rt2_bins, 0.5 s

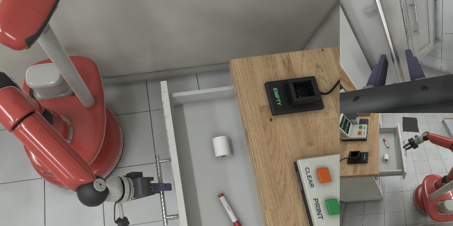R 378 424 33, 1 76 -66, -1 -66 -76, 34. Camera 485 433 1002, -33 4 -94, 14 99 0

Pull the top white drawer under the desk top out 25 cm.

0 128 119 136 128 128 128 177
